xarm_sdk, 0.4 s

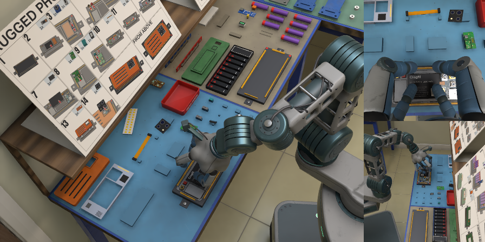R 531 -20 67, 44 -22 -87, -87 -36 -34, 46, tips 0 -31 158, 33 0 158, 0 34 158, -34 0 158. Base. Camera 434 551 1061, 12 -58 -81, -99 -10 -8
arm.set_servo_cartesian([530.7, -19.8, 66.8, -158.5, -20.3, -75.3])
arm.set_gripper_position(244)
arm.move_thumb(0.0, -31.0, 157.8)
arm.move_index(33.4, 0.0, 157.9)
arm.move_middle(0.0, 34.1, 158.1)
arm.move_ring(-33.6, 0.0, 157.9)
base.move(0.0, 0.0, 0.0)

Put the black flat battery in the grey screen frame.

arm.set_servo_cartesian([524.7, -16.6, 50.6, -158.6, -20.2, -75.3])
arm.set_gripper_position(153)
arm.move_thumb(0.0, -24.6, 157.3)
arm.move_index(25.2, 0.0, 156.4)
arm.move_middle(0.0, 24.4, 157.1)
arm.move_ring(-25.4, 0.0, 156.4)
